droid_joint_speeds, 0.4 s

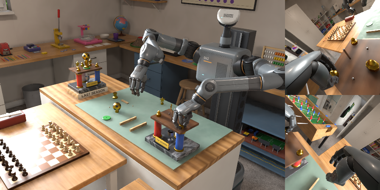R joints 97 65 -86 105 77 -58 52, 655 -109 252, 0 0 -100, 97 25 0, 30, tips 17 24 124, 26 70 124, 6 70 124, -13 40 67. L joints 77 74 -76 108 75 -47 32, 648 177 174, 3 -1 -100, -89 46 -3, 16, tips 18 -28 123, 25 -62 125, 6 -59 124, -14 -43 56. Torso joints 560. Base. Camera 1521 832 799, -63 -67 -40, -73 68 2

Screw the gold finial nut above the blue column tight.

[0.00, 0.02, 0.00, 0.02, 0.00, 0.00, 0.01, 0.69, 0.000, 0.000, 0.000, 0.000, 0.000, 0.000, 0.000, 0.000, 0.000, 0.000, 0.000, 0.000, -0.01, -0.01, 0.09, -0.12, 0.49, 0.03, -0.76, 1.00, 0.000, 0.000, 0.000, 0.000, 0.000, 0.000, 0.000, 0.000, 0.000, 0.000, 0.000, 0.000, 0.000, 0.000, 0.000, 0.000]
